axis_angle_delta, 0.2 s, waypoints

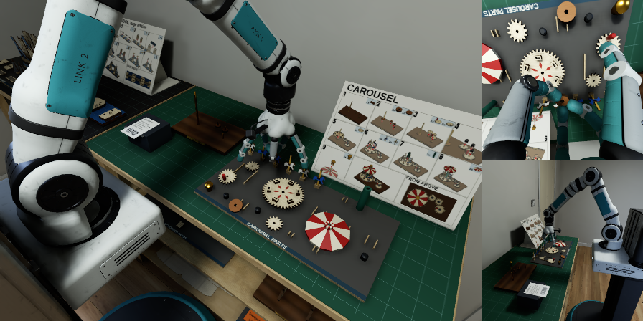R 532 -137 129, 0 0 -100, 88 47 -1, 16, tips 0 -16 132, 89 -29 145, 9 13 133, -10 13 133, -89 -29 145. Base. Camera -31 -439 644, 61 45 -65, 60 -80 1

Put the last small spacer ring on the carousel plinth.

position: 1.9 5.8 0.0; rotation: 0.25 -0.23 0.94 1.3; gripper: 0.2; thumb: 0.0 0.5 -0.3; index: 0.0 0.0 0.0; middle: -0.2 -0.3 -0.3; ring: 0.1 -0.4 -0.2; little: 0.0 0.0 0.0
